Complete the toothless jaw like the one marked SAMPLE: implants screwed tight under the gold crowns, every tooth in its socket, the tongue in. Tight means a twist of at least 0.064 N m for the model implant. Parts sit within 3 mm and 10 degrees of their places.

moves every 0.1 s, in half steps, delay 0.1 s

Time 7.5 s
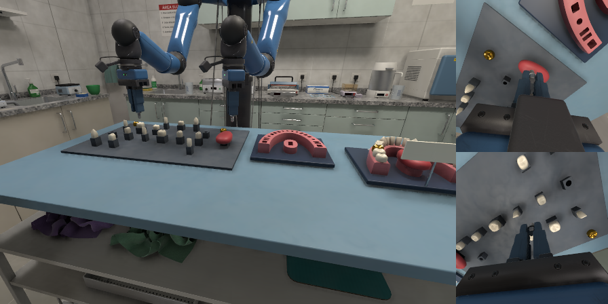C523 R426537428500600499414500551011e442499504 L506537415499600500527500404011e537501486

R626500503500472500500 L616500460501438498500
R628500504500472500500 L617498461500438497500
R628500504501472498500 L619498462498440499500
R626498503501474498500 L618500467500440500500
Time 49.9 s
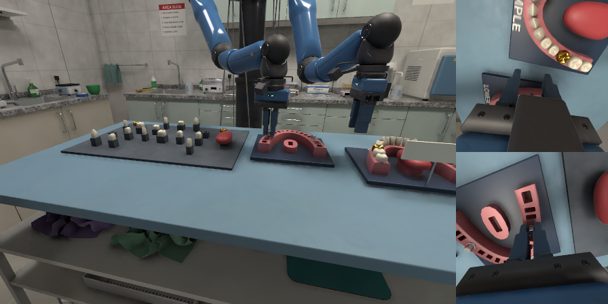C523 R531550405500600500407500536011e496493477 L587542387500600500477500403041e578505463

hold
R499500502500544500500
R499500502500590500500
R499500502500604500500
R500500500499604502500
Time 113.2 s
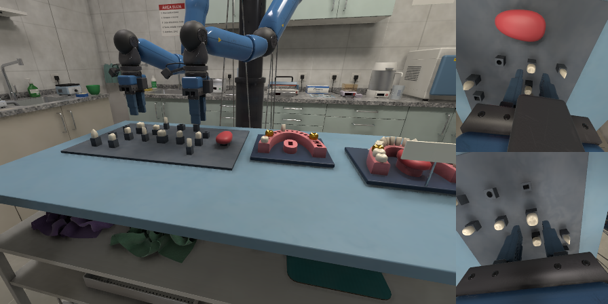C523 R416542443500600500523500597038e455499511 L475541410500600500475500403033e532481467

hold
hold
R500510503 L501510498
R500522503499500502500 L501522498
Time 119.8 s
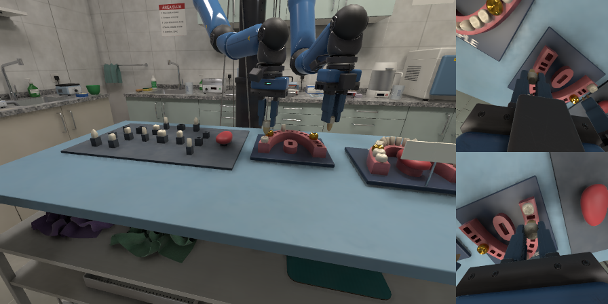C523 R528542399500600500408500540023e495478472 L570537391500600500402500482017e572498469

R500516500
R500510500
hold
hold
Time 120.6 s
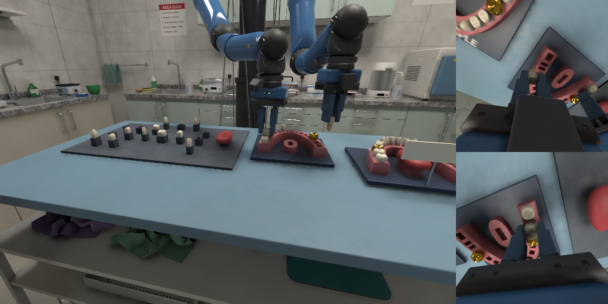C523 R528548399500600500408500540023e496477471 L570537391500600500402500482017e572498469

R501514498502500501515
R500510500502500501509
R499508502
hold
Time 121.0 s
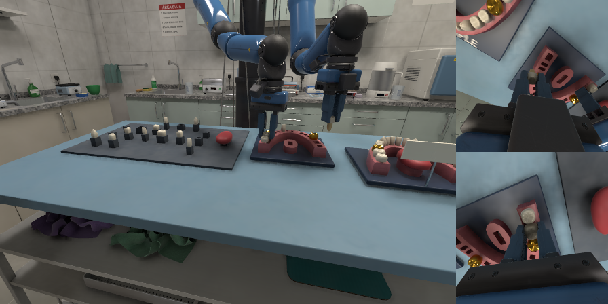C523 R528551399499600501408499540023e496475470 L570537391500600500402500482017e572498469

hold
R500498500
hold
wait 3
R500492500498500499500
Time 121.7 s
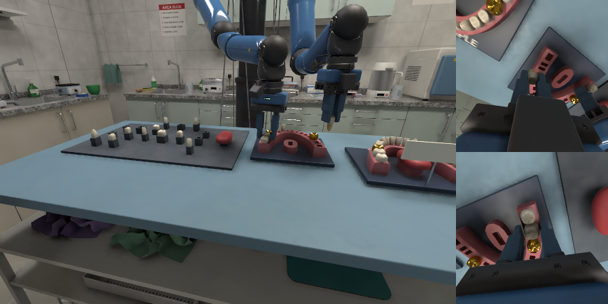C523 R528551399499600501408499540032e496475470 L570537391500600500402500482017e572498469

R500482500
R499470502
R499462502
R500466500
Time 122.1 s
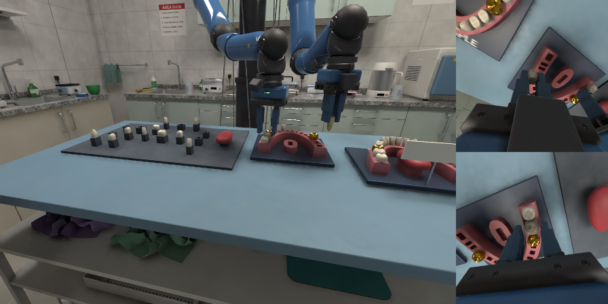C523 R528546399500600500408500540032e496477471 L570537391500600500402500482017e572498469

R497476500500500500504 L498498503
R478486506500506500500 L484500515
R454496511501516498500 L467500530498498499500
R425500516501526498500 L461498535
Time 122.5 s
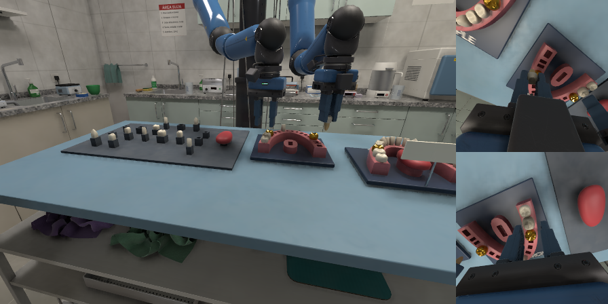C523 R525542399500600500410500543032e494479473 L567537393500600500402500482017e571499470

R400500522500534500497 L466498532
R384502527500538500500 L478498519
R378502528500542500500
R377502527502544501500
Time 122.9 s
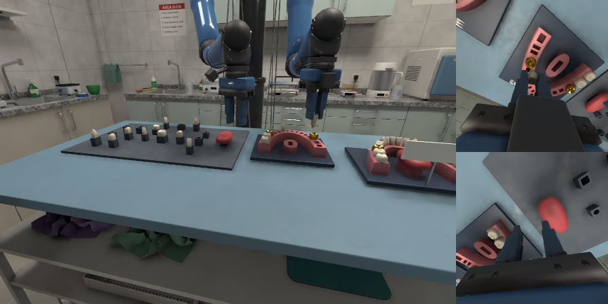C523 R502542405501600499424501565036e483489481 L561536399500600499402500481017e569501475

R375502526502542501500
R375500526502542501500
R375500528502542501500
R374502527502542501500
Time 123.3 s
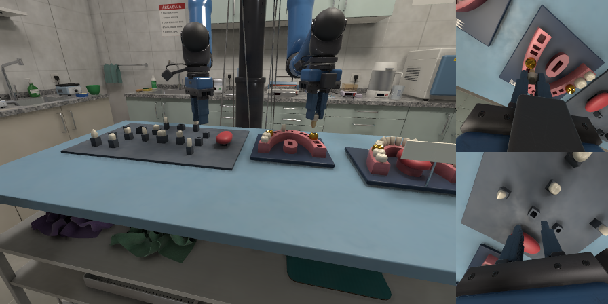C523 R474542411501600500450501586033e471496489 L562537399500600499402500481017e569501475

R374502527500544500500
R374500527500544500500
R375500526500542503500
R377500527500542503500
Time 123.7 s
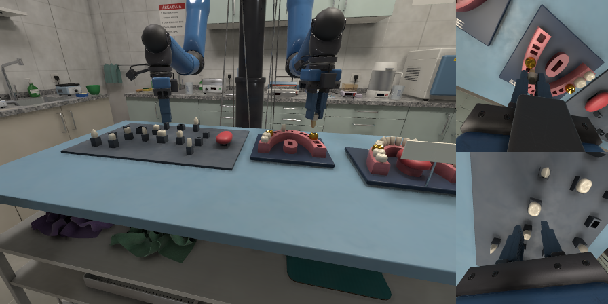C523 R446542417502600499481501598033e462498494 L561536399500600499402500481017e569501475

R378500528502542501500
R386500524502538501500
R399500521502534501500
R425500516500526500500
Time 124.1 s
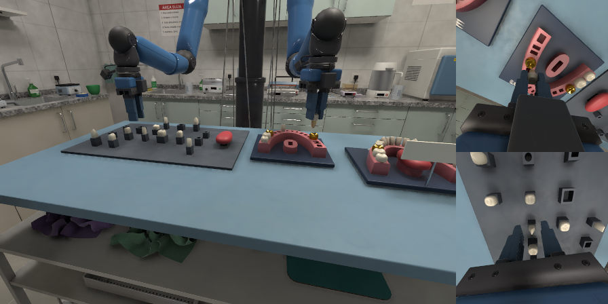C523 R417542424501600500515500599033e450497495 L561537399500600499402500481017e569501475

R453500509499516502500
R478498503500508503500
hold
hold
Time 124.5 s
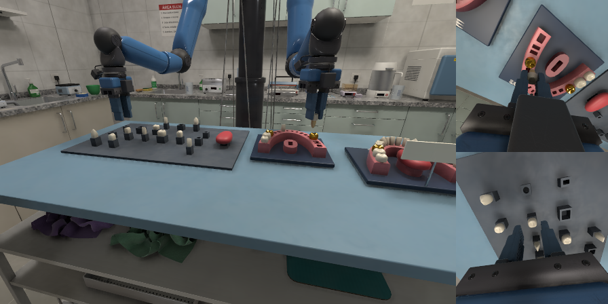C523 R411542425501600500523500597033e448496495 L561537399500600499402500481017e569501475

R502500501
hold
hold
R500494500 L500494500
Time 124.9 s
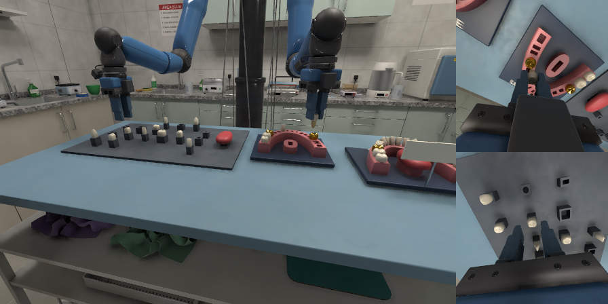C523 R411542425500600500523500597033e448496495 L561537399500600499402500481017e569501475

R500484500e500484500 L502484501e500484500
R500472500e500470500 L502474501e500472500
R500474500e500472500 L502474501e500470500
R502486501e500486500 L500486503e500486500
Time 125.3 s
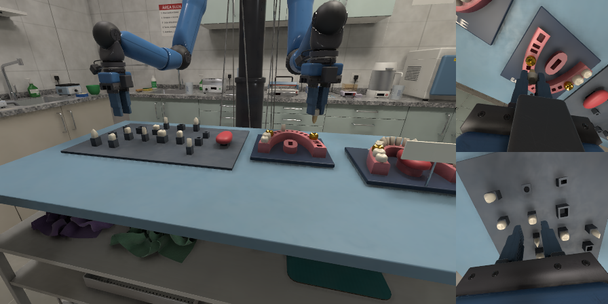C523 R411538425500600500523500597033e448492495 L562532399500600499402500481017e570496475

hold
R500500500 L498500499
hold
hold
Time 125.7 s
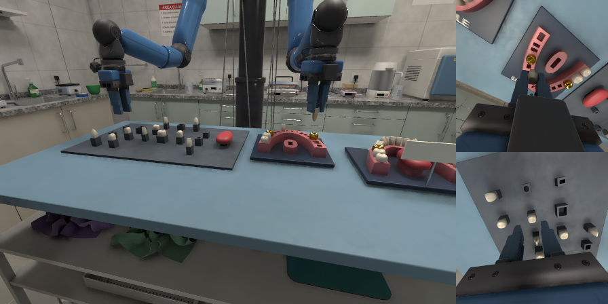C523 R411537425500600500523500597033e448491495 L561532399500600499402500481017e569496475

L502508511502500501500
L502520524
L502522527
L503518522
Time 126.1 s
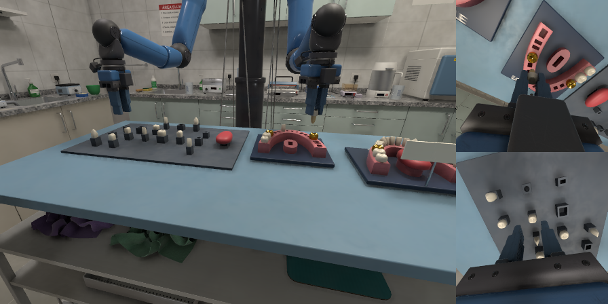C523 R411537425500600500523500597033e448491495 L562534402500600500402500481017e570497478

L502510514
hold
hold
hold
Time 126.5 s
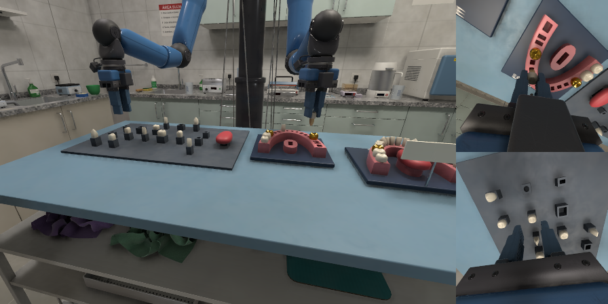C523 R411537425500600500523500597033e448491495 L562536404500600500402500481017e570498481

L500508497500502500500
L500518497
L498526499
L500532500
